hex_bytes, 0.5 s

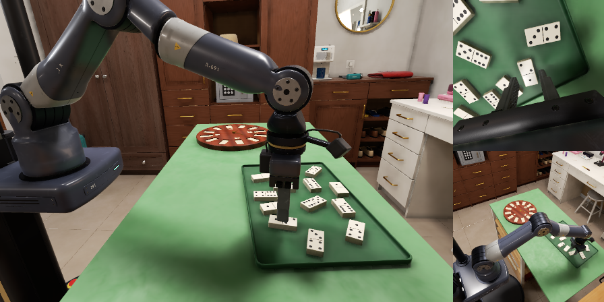R 99 270 396, 0 100 0, -27 1 -96, 37. Base. Camera 316, -1 35 94, 100 4 0

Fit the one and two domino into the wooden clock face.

7FD7F988E7E67EF800A92800800800
